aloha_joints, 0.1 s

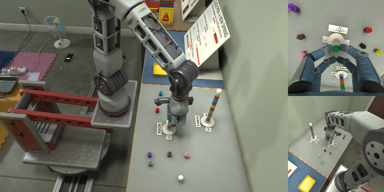R joints 34 0 125 0 55 -135, 624 -206 67, -1 0 -100, -19 98 0, 15, tips 18 -15 146, 18 16 146, -18 8 143, -18 -7 143. Torso joints 180. Camera 545 -725 771, -6 67 -74, 100 9 0
[0.590, -0.002, 2.187, -0.004, 0.960, -2.352, 0.12, 0.018, -0.015, 0.146, 0.018, 0.016, 0.146, -0.018, 0.008, 0.143, -0.018, -0.007, 0.143, 0.180]

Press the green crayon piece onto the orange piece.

[0.593, -0.015, 2.175, 0.000, 0.980, -2.354, 0.12, 0.018, -0.016, 0.146, 0.018, 0.016, 0.145, -0.018, 0.008, 0.143, -0.018, -0.007, 0.143, 0.180]
